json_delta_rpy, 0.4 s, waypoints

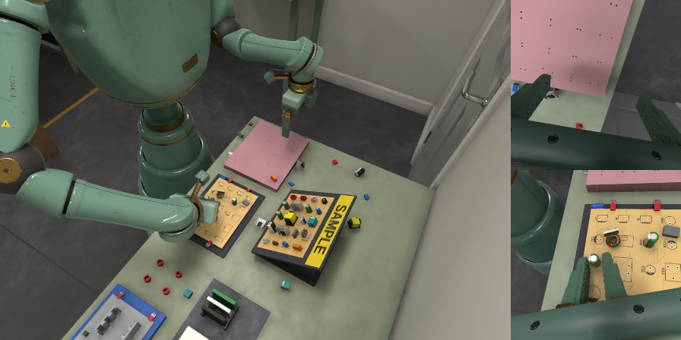R 299 -191 830, -20 67 -72, 96 29 0, 17. L 389 134 897, 0 0 -100, 0 100 0, 110. Base. Camera 650 -555 1585, -30 54 -79, 86 51 1

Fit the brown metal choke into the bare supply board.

{"right": {"position": {"x": 2.4, "y": -12.0, "z": 20.6}, "rotation": {"roll": 0.1, "pitch": -0.2, "yaw": 0.3}}, "left": {"position": {"x": 0.1, "y": 0.2, "z": 0.1}}}
